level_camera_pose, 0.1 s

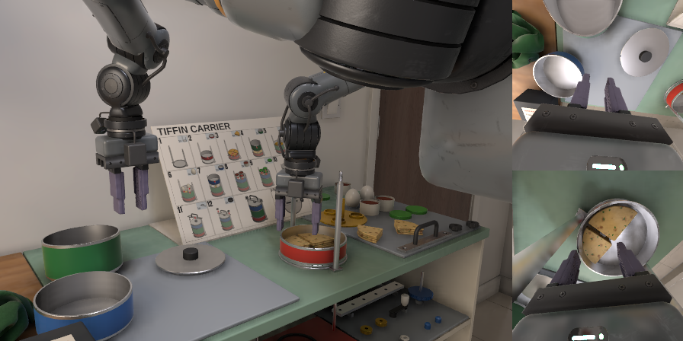R 96 348 952, 0 100 0, 96 0 -28, 68. L -221 243 771, 0 100 0, 80 0 60, 30. Base. Camera 414, 0 23 97, 100 -1 0
R524587488500600500596500472068 L445561443500600500580500560030 B500500500

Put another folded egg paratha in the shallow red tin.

R527585488500600500596500472071
